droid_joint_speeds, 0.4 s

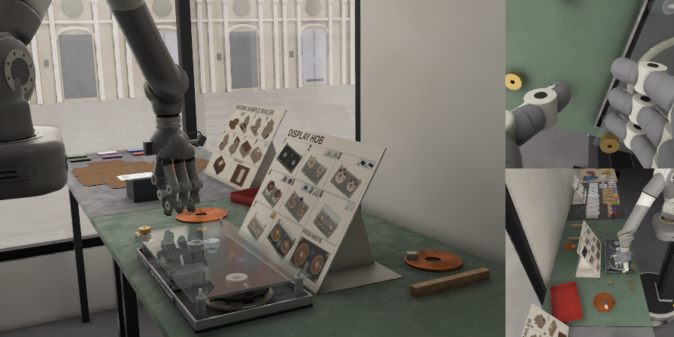R joints -54 37 -13 118 10 32 91, 405 318 960, 0 1 -100, 31 -95 -1, 36, tips 0 -31 176, 30 28 178, 0 29 178, -30 28 178. Torso joints 896. Base. Camera 143 -1006 1292, 33 93 -19, 94 -34 -4

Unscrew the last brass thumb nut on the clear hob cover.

[-0.54, -0.13, -0.57, 0.32, 0.58, 0.02, 1.49, 0.76, 0.000, 0.000, 0.000, 0.000, 0.000, 0.000, 0.000, 0.000, 0.000, 0.000, 0.000, 0.000, 0.000, 0.000, 0.000, 0.000]
